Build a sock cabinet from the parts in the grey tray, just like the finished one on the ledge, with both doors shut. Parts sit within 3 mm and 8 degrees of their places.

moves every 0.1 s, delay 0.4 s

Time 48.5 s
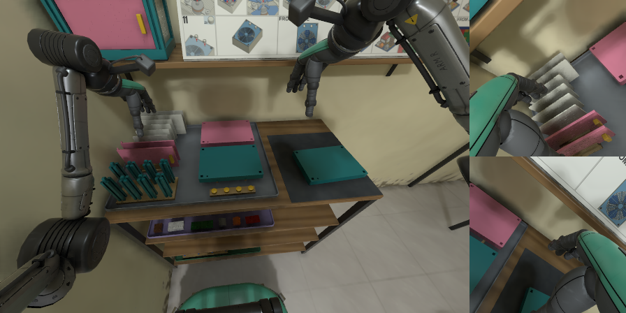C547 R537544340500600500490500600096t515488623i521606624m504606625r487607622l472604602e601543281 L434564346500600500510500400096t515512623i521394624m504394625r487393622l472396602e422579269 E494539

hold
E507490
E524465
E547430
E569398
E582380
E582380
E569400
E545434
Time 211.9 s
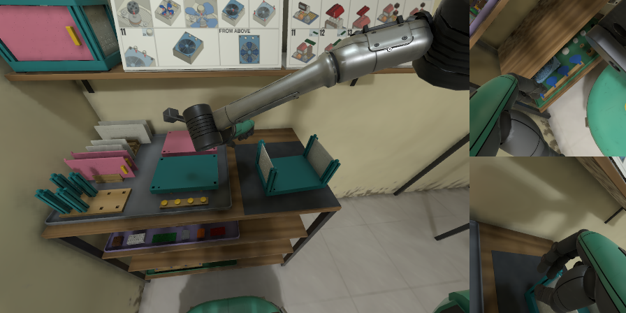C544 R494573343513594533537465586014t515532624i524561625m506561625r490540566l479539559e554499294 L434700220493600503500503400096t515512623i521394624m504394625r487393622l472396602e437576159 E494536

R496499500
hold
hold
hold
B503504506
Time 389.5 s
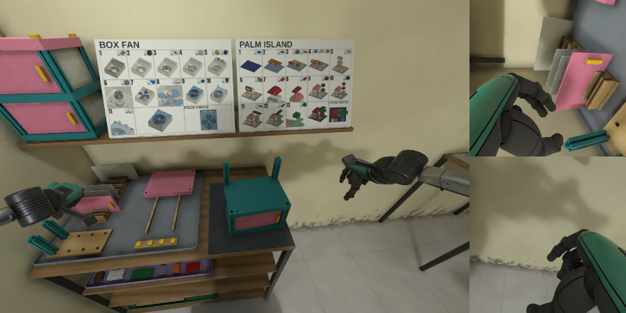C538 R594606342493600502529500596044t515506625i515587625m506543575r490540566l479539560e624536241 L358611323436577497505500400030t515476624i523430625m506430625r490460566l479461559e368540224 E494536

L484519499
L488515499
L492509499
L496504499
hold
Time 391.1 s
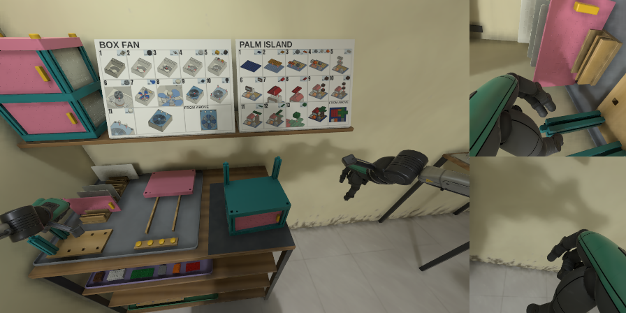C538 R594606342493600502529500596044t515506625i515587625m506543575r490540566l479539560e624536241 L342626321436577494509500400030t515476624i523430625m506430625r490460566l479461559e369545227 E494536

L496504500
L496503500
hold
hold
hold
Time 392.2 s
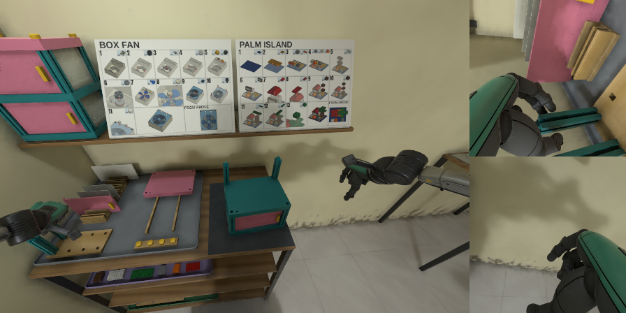C538 R594606342493600502529500596044t515506625i515587625m506543575r490540566l479539560e624536241 L339629321436577494509500400023t515473624i523434625m506434625r490460566l479461559e369545227 E494536

Lt500501500i501500500m500505500
Lt500499500i500501500m500500501
Lt500495499i500503499m500501499
Lt501489497i499505498m500502498r500500497l500500498
Lt501487496i499506498m500505497l501500497
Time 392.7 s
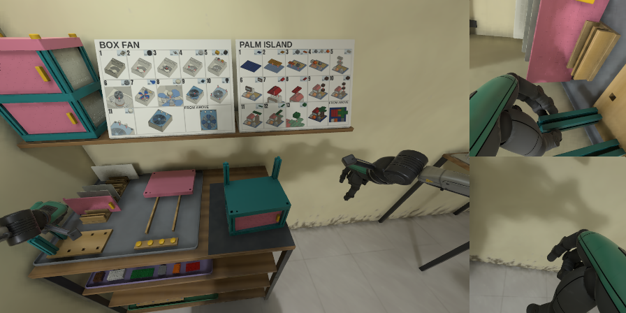C538 R594606342493600502529500596044t515506625i515587625m506543575r490540566l479539560e624536241 L339629321436577494509500400018t515471625i524438626m506439626r490460566l479461559e369545227 E494536

Lr500500497
Li499507498r500500497l501499497
Lt501490497r500500497
Lr500500497l500500498
Lr500500497l500500498
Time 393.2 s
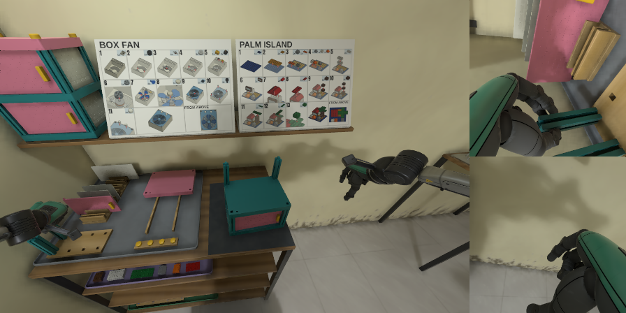C538 R594606342493600502529500596044t515506625i515587625m506543575r490540566l479539560e624536241 L339629321436577494509500400015t515469624i524438625m507438625r490460563l479461557e369545227 E494536

hold
Lr500499498l500499498
hold
L500499500
L500498500r500499499l500499499
L500495500
L501492500
L503488500r499499499
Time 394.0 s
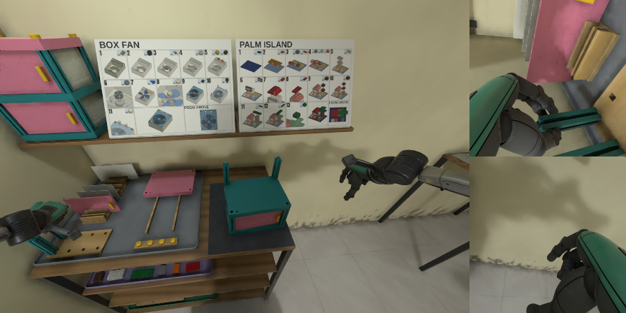C538 R594606342493600502529500596044t515506625i515587625m506543575r490540566l479539560e624536241 L339629321436577494509500400015t515469624i524439625m507439625r490459558l479459552e369545227 E494536

L507483501
L512479502
L518476503
L524475503500501500500
L532476504500505500500
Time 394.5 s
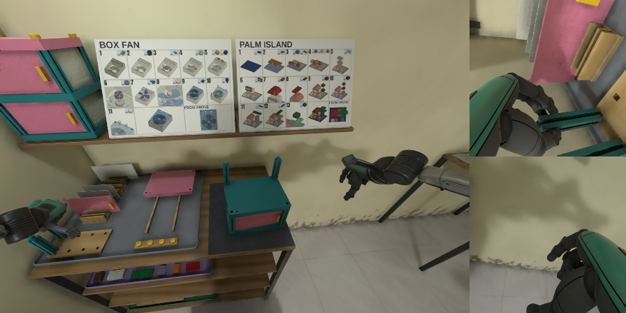C538 R594606342493600502529500596044t515506625i515587625m506543575r490540566l479539560e624536241 L340625321436577494509500400015t515469624i524439625m507439625r490458557l478459551e368543226 E494536

L540478503500508500500
L546480501499510500500
L550481501499512500500
L552482501500513500500
L552482501500513500500
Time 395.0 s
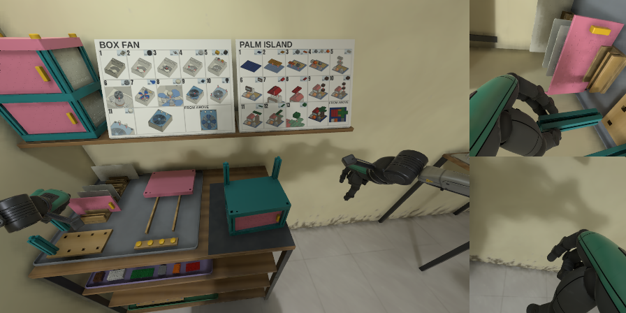C538 R594606342493600502529500596044t515506625i515587625m506543575r490540566l479539560e624536241 L353613323436577497505501400015t515469624i524439625m507439625r490458556l478459551e368540223 E494536

L552482501500514500500
L552481502500514500500
L552482501499513500500
L552482501499513500500
L552482502500513500500
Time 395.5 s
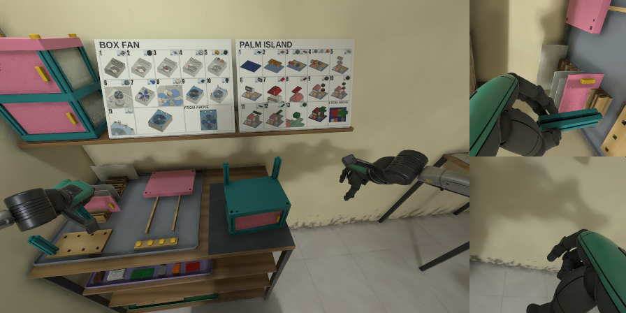C538 R594606342493600502529500596044t515506625i515587625m506543575r490540566l479539560e624536241 L382602324437576513480500402015t515469624i524439625m507439625r490458556l478459551e368538222 E494536

L552483502500514500500e502506518
L553484501500514500500
L553485501500515500500
L553489501499516499500
L553492503500517499500
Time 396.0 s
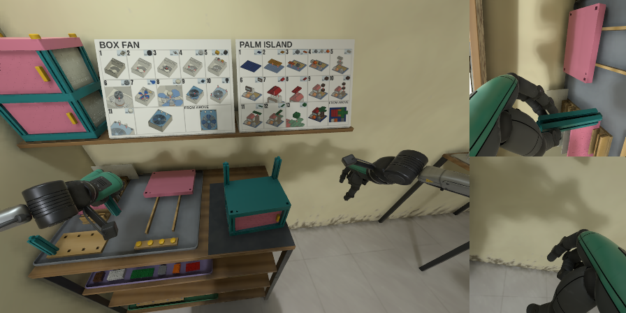C538 R594606342493600502529500596044t515506625i515587625m506543575r490540566l479539560e624536241 L406594325441576526460500408015t515469624i524439625m507439625r490458556l478459551e368541229 E494536

L554493504500517500500
L554493504500518500500
L553493504500518500500
L552493503500518499500e515507530
L552493503500517499500e517505531
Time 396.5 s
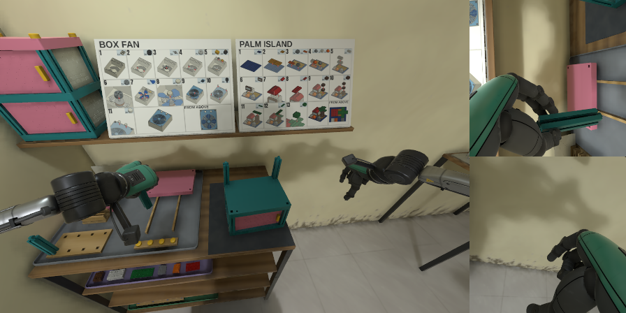C538 R594605342493600502529500596044t515506625i515587625m506543575r490540566l479539560e624536241 L434588326450577541436500423015t515469624i524439625m507439625r490458556l478459551e372547243 E494536

L552493502500517500500
L554494501500515500500
L554497501500513499500
L555499501500510499500
L554501501500508499500e536507533
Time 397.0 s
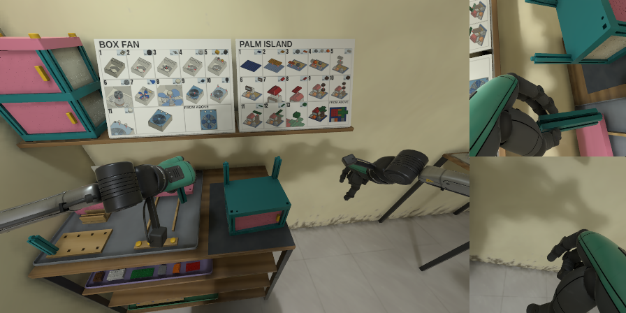C538 R594606342493600502529500596044t515506625i515587625m506543575r490540566l479539560e624536241 L462584328465576554415499447015t515469624i524439625m507439625r490458556l478459551e381552259 E494536

L555502500500507500500
L555502500501507500500
L555503499501508500500
L554503499500508499500
L553503499500507499500
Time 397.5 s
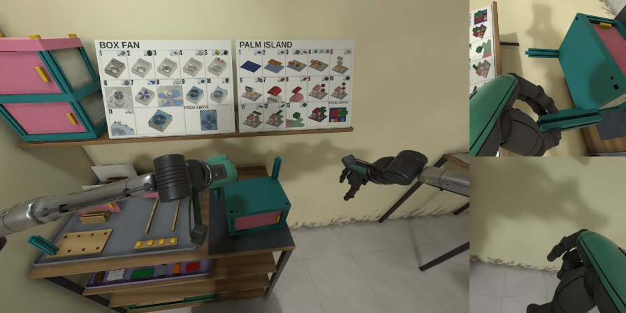C538 R594606342493600502529500596044t515506625i515587625m506543575r490540566l479539560e624536241 L490584329477577560407499464015t515469624i524439625m507439625r490458556l478459551e399556277 E494536

L553503500500507499500e542500515
L551503500500507499500
L546505502500506499500
L537507504501504499500
L527509506
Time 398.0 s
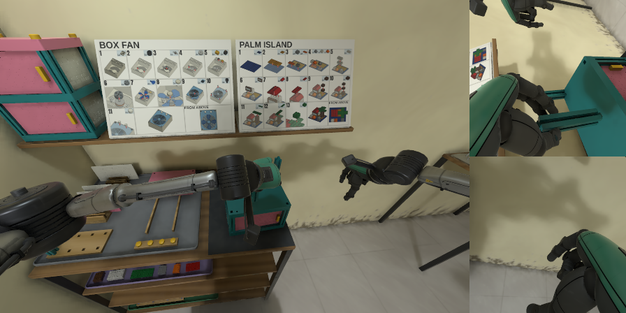C538 R594606342493600502529500596044t515506625i515587625m506543575r490540566l479539560e624536241 L522586329485577562403499477015t515469624i524439625m507439625r490458556l478459551e422559287 E494536

L520509507
L516509507
L511507505
L506504503
L502501502
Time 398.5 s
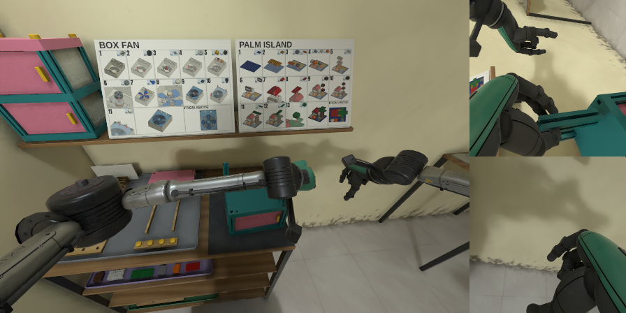C538 R594606342493600502529500596044t515506625i515587625m506543575r490540566l479539560e623536241 L539589330489577563401499483015t515469624i524439625m507439625r490458556l478459551e438559289 E494536

hold
hold
L500500498499501500500
L501501498498501499500
hold
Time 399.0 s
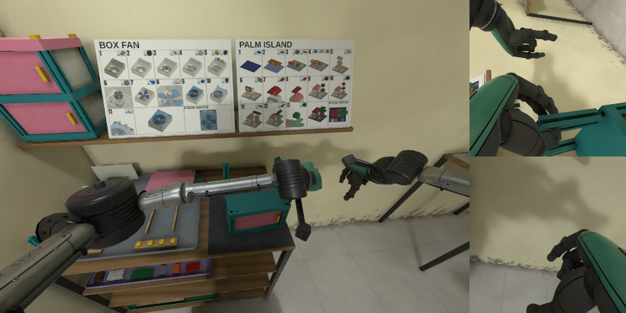C538 R594606342493600502529500596044t515506625i515587625m506543575r490540566l479539560e623536241 L543592332489577563401500483015t515469624i524439625m507439625r490458556l478459551e441560289 E494536

L500500499
hold
hold
hold
L499500501
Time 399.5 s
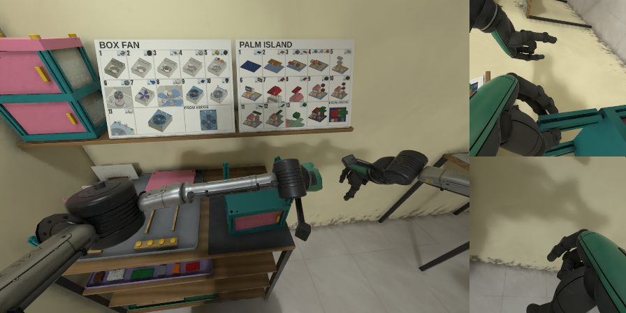C538 R594606342493600502529500596044t515506625i515587625m506543575r490540566l479539560e624536241 L544592332490578562401501484015t515469624i524439625m507439625r490458556l478459551e441560289 E494536

L499501501
L499503501
L500504500
L500505500
L500505500
L499505500
L499505500
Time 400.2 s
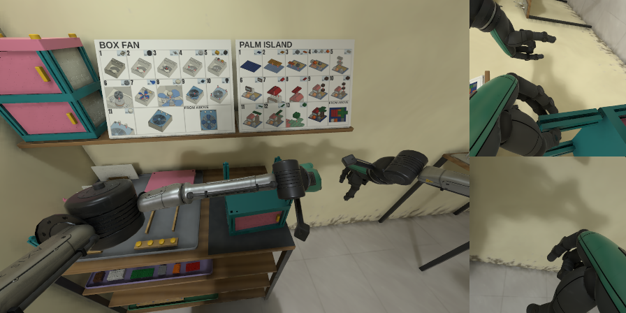C538 R594606342493600502529500596044t515506625i515587625m506543575r490540566l479539560e624536241 L543593332490578562401501484015t515469624i524439625m507439625r490458556l478459551e441561289 E494536

L500505500
L500505500
L500499500
hold
hold
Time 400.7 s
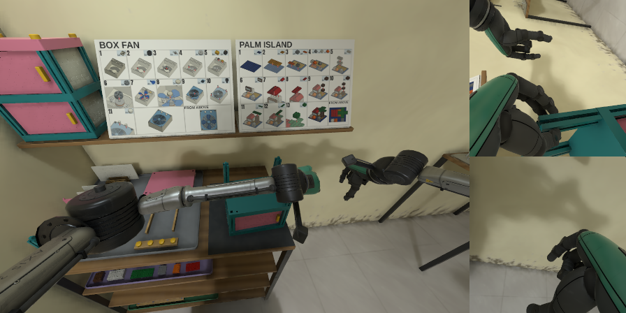C538 R594606342493600502529500596044t515506625i515587625m506543575r490540566l479539560e624536241 L543595332490578562401501484015t515469624i524439625m507439624r490458556l478459551e441562288 E494536

hold
hold
hold
Lt502492498i499504499m499503499
Lt501497500i500501500m500501500
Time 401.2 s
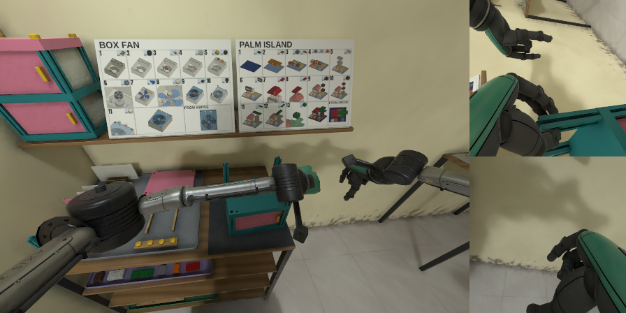C538 R594606342493600502529500596044t515506625i515587625m506543575r490540566l479539560e624536241 L543595332490578562401501484015t515469624i524439625m507439624r490458556l478459551e441562288 E494536

Lt500501500i500499500m500499500
Lt500501500i500499500
Lt500502500i500498500m500498500
Lt500502500i500498500m500497500
Lt500506500i500493500m500494500r500501501l500501501
Lt500508500i500491500m500491500r500501504l500501504
Li500492500l500501503
Lr500501507l501502503
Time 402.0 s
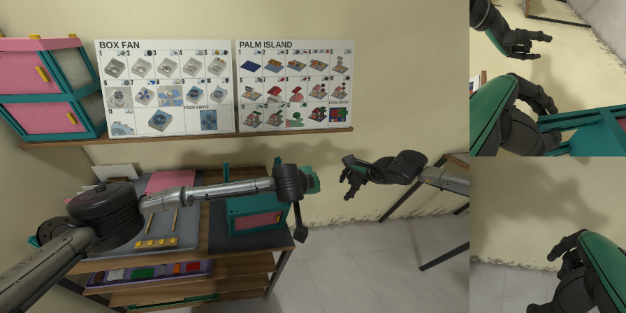C538 R594606342493600502529500596044t515506625i515587625m506543575r490540566l479539560e624536241 L543595332490578562401501484020t515472624i524436625m507436625r490458556l478459551e441562288 E494536

Ll501502503
Lr500500504l501501503
Lr500500502
Ll500500502
hold
